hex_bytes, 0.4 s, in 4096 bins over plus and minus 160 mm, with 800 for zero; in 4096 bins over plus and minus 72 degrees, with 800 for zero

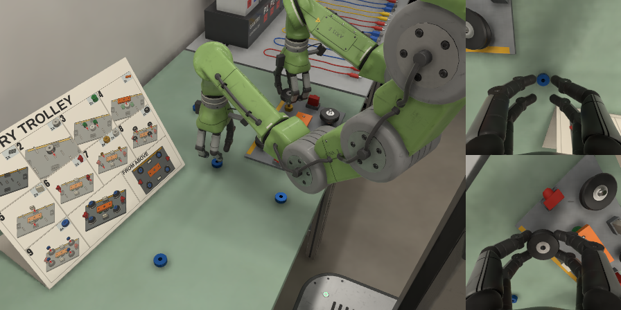R 166 722 1000, 0 100 0, 40 0 -92, 33, tips 19 -25 145, 18 24 145, -18 25 145, -18 -26 145. L -38 731 776, 0 100 0, -42 0 -91, 21, tips 19 19 146, 18 -19 147, -18 -19 147, -18 19 147. Base. Camera 785, 0 69 72, 100 0 0

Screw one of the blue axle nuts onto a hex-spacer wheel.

7FF80187E800800800DB0800800800800800800800800800800800800800800800800800800D4C800800800800800800800800800800800800800800800
